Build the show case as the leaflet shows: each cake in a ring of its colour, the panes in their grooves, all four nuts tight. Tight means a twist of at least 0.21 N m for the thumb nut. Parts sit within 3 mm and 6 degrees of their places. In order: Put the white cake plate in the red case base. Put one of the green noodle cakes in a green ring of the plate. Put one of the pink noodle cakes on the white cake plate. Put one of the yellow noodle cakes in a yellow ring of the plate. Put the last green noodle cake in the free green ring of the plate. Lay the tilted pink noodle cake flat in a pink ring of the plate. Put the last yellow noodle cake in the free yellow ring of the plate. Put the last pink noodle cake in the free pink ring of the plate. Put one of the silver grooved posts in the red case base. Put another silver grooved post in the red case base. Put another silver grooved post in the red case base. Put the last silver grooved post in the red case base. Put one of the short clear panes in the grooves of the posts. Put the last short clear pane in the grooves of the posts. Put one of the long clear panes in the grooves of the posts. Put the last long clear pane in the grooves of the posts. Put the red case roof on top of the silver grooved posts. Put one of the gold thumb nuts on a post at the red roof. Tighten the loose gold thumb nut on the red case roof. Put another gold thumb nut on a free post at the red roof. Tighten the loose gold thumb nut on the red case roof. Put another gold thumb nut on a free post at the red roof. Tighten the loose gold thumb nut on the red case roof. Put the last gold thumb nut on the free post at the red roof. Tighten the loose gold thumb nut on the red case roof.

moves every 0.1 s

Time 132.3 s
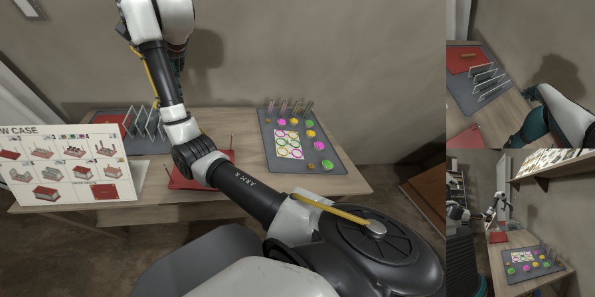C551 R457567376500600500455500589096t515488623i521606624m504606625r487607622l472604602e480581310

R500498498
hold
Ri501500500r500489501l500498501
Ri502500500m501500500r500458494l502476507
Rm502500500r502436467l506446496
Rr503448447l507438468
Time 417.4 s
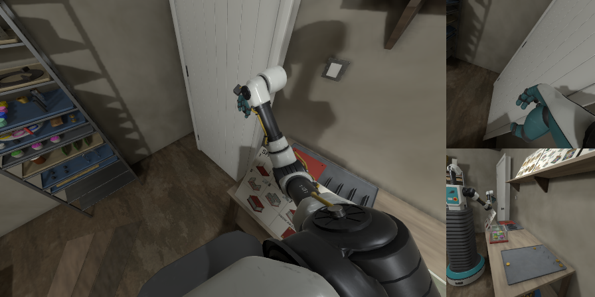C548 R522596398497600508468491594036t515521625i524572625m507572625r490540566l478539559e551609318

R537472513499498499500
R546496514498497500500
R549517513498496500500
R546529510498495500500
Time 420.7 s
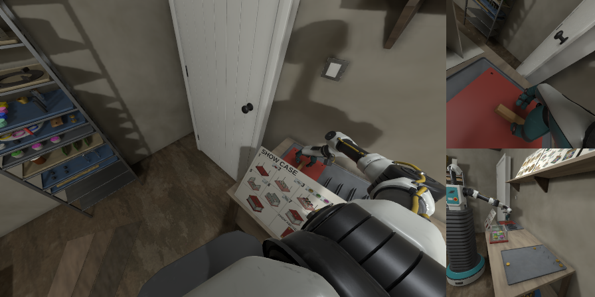C548 R607669378504600502430501571036t515521625i524573625m507572625r490540566l478539559e601584294

R498507498t500504500i500499500m500498500l501500500
R498517498499500500500t500508499i499497500m500496499r500500498l501500499
R498522498t500505500i500495500m500495500r501500500l501500500
R498520499i500495500m500496500
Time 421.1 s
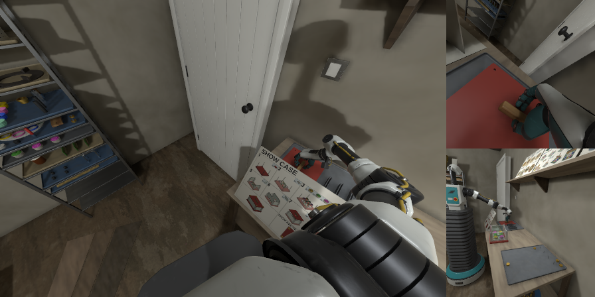C548 R607677378503600501430501571026t515527624i524569625m507568625r490540565l479539559e597591296

R498511499t500502500i500499500m500499500r500500501
R497503499t501508498i499497499m500497499r499501498l500500499
Rt499500500i500499500m500499500r499500500l500500501
Rt500503500i500496500m500496500
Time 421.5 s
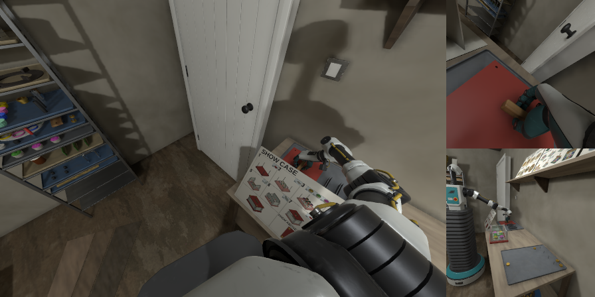C548 R607679378503600501430502571021t515530624i523566625m506566625r490540565l479539559e594595297

Rt500497501m500496501r500500501l500500501
Ri500496500m500496500
Ri500496500m500495500
Ri500496500m500495500
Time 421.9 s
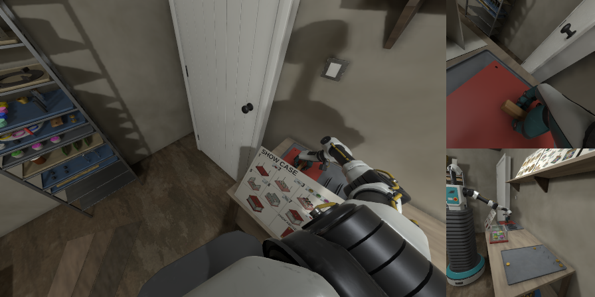C548 R607679378503600501430502571018t515528625i524562625m507561626r490540566l479539560e594595297

R499497498i500495500m499500500
Ri500495500m500501500
Ri500497500
Rt500506499i499498499m500496499l500500499
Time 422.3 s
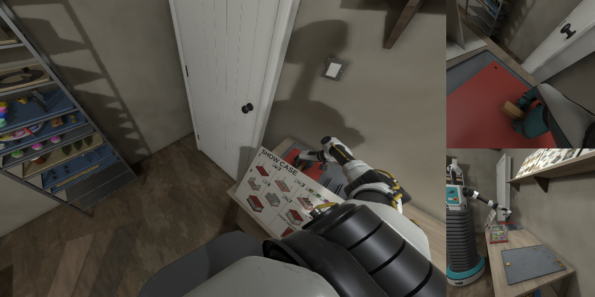C548 R607679378503600501430502571017t515528625i524559626m506561626r490540566l479539560e594595297

Rt501511497i499497498m500493498r500500497l500500498
Rt501515496i499495497m499492497l501500497
Ri499494498r500500497
Rt501512497i499493498r500500497l501501497
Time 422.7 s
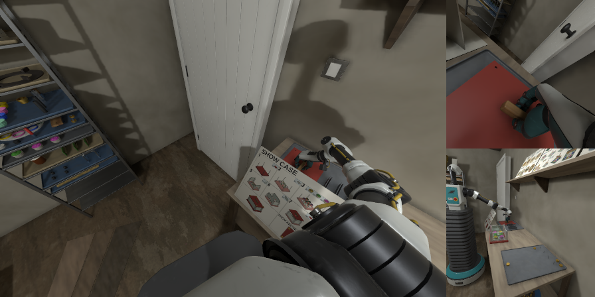C548 R607679378503600501430502571014t515530624i524559625m506559625r490540563l479539557e594595297

hold
Rr500500497l501500498
Ri499494498r500501497l500500498
R499490499
R499478498r500501497l500500498
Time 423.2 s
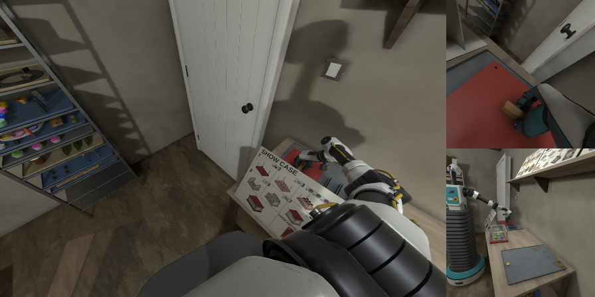C548 R607679378503600501430502571014t515530624i524558625m506559625r490541559l479540554e595594297

R498468501500501499500
R495464504500504500500r500501498l500501498
R488464513500506501500
R480465522500506501500
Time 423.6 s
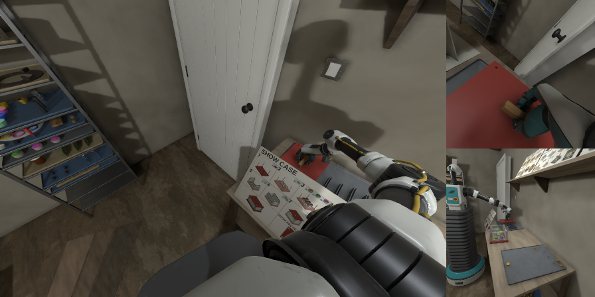C548 R605666381503600501433502574014t515530624i524558625m506558625r490542557l478541552e602583294

R472465529500506501500t500513496r499501499l500501499
R468464530500506500500
R465463527500505500500
R464462523501505500500
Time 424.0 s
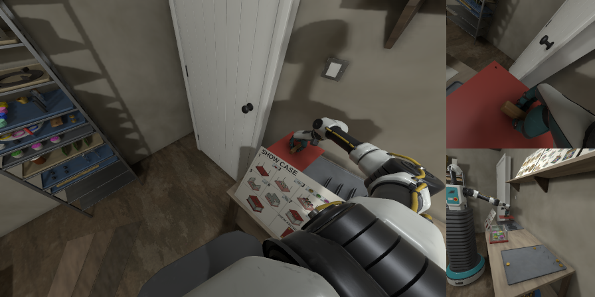C548 R593653393503600500439502579013t515530624i524558625m506559625r489542556l478542551e600583297

R463462519501505499500
R463461515501506499500
R463460512501507499500
R464459509500509499500
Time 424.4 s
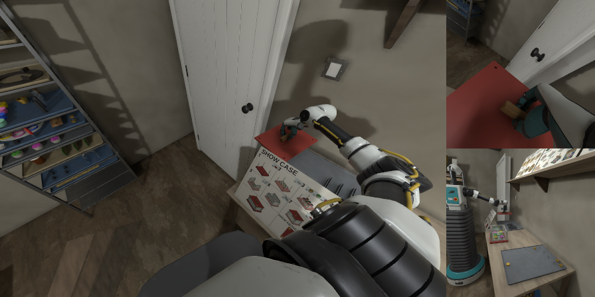C548 R579638400504600501446502584013t515530624i524558625m506559625r489542556l478542551e598584300

R468464507500509500500
R477474505500508500500
R487484503500506500500
R494492501
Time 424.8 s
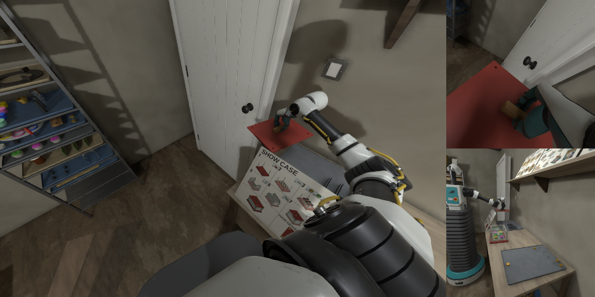C548 R569627403505600500456502590013t515530624i524558625m506559625r489542556l478542551e594588303

R498496499
hold
hold
hold
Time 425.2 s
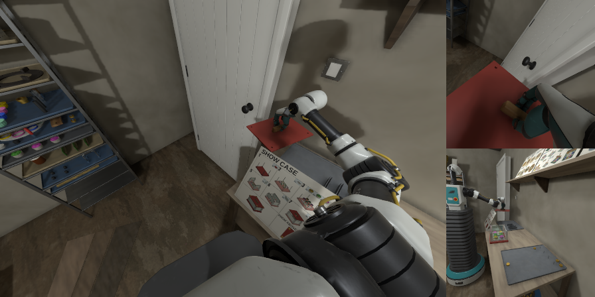C548 R569627403504600500457502590013t515530624i524558625m506559625r489542556l478542551e593588303

hold
R500498498
hold
hold
Rm500493497r500501500
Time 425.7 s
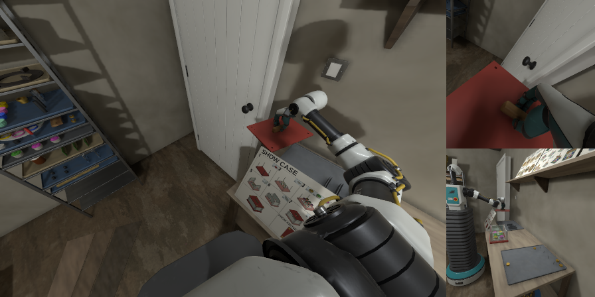C548 R569627403504600500457502590013t515530624i524558625m506559625r489543556l478542551e594588303

hold
hold
B499500499
B495499496
B489497491
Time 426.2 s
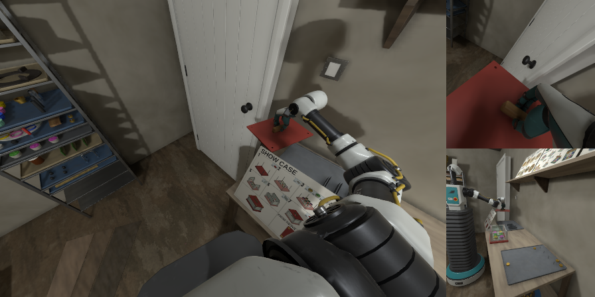C548 R569627403505600500457502590013t515530624i524558625m506559625r490543556l478542551e594588303

B482496486
B476495481
B470494476
R500496496 B465493471
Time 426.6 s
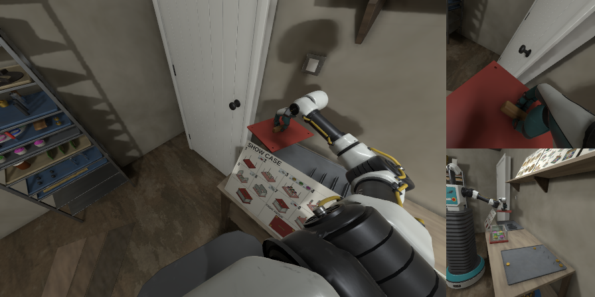C548 R570627403504600500457502590013t515530624i524558625m506559625r490543556l478542551e593587305

B460492468
B456492464
R499497498 B452491461
B448490457
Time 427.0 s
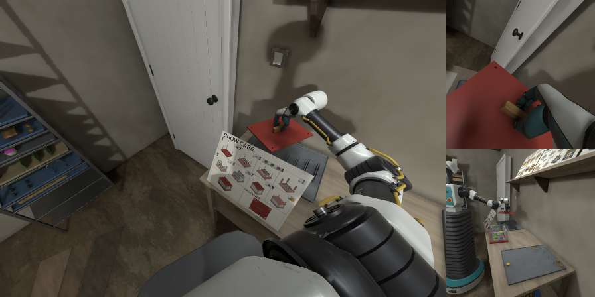C548 R569627403504600500457502590013t515530624i524558625m506559625r490543556l478542551e591588306

B444490455
B441490453
B440489452
B440489451
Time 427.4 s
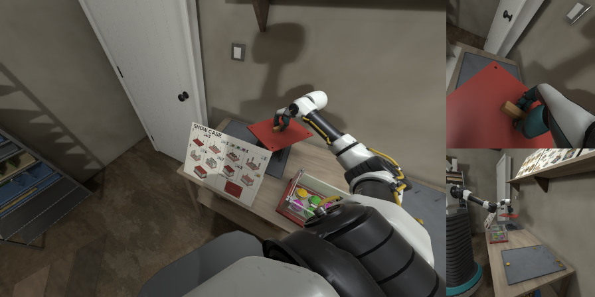C548 R569627403504600500457502590013t515530624i524558625m506559625r490543556l478542551e590588307

B439489450
B438489450
B438489450
B440490452
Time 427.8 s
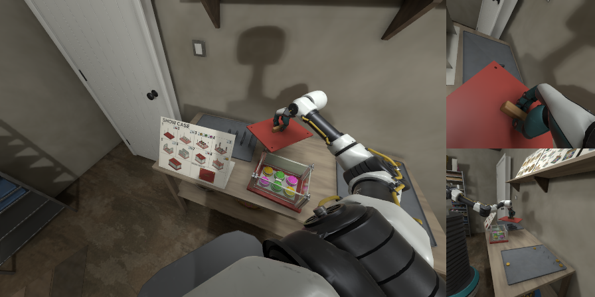C548 R569627403504600500457502590013t515530624i524558625m506559625r490543556l478542551e590588307

B442490453
B445490455
B448490457
B451491460
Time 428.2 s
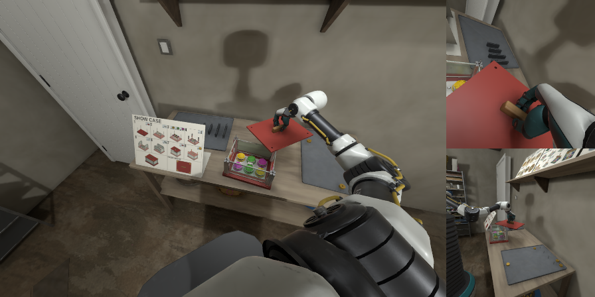C547 R569627403504600500457502590013t515530624i524558625m506559625r490543556l478542551e590588307

B455492464
Ri499495498m500492496 B459492467
B465493471
B470494475
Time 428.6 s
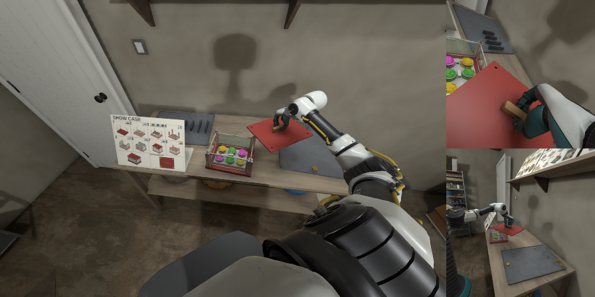C547 R569627403504600500457502590013t515530624i523559625m506558625r490543556l478542551e591588306

B475495480
B481496485
B488497490
B494499495
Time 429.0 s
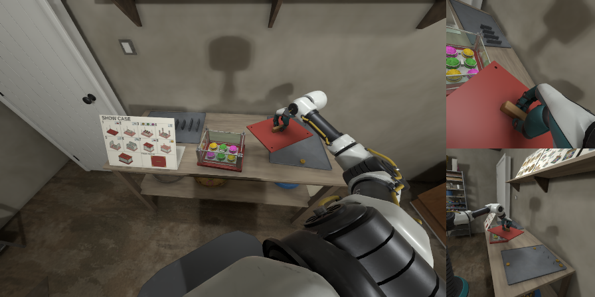C547 R569627404504600500457501590013t515530624i523559625m507558625r490543556l478542551e592589305

hold
hold
hold
Rt502512497
